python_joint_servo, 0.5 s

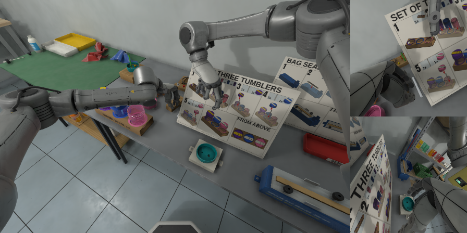R joints 101 36 -107 67 -55 106 12, 587 -130 205, -1 0 -100, -86 -50 1, 93, tips 10 -3 134, 26 106 136, 7 106 136, -10 44 71. L joints 65 41 -74 102 52 -49 55, 672 5 82, -11 -18 -98, -86 51 0, 12, tips 16 -36 134, 25 -65 136, 7 -65 135, -11 -43 72. Torso joints 729. Base. Camera 136 0 605, 66 0 -75, 0 -100 0
right.servo_j([1.758, 0.624, -1.875, 1.171, -0.952, 1.845, 0.210])
right.gripper.move(0.093)
right.move_thumb(0.010, -0.003, 0.134)
right.move_index(0.026, 0.106, 0.136)
right.move_middle(0.007, 0.106, 0.136)
right.move_ring(-0.010, 0.044, 0.071)
left.servo_j([1.132, 0.716, -1.290, 1.777, 0.905, -0.861, 0.969])
left.gripper.move(0.012)
left.move_thumb(0.016, -0.036, 0.134)
left.move_index(0.025, -0.065, 0.136)
left.move_middle(0.007, -0.065, 0.135)
left.move_ring(-0.011, -0.043, 0.072)
torso.move(0.729)
base.move(0.000, 0.000, 0.000)

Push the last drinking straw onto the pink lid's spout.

right.servo_j([1.757, 0.624, -1.875, 1.170, -0.952, 1.844, 0.209])
right.move_thumb(0.010, -0.004, 0.134)
right.move_ring(-0.010, 0.044, 0.072)
left.servo_j([1.110, 0.641, -1.320, 1.684, 0.853, -0.819, 0.970])
left.move_index(0.025, -0.064, 0.135)
base.move(0.000, 0.000, -0.001)
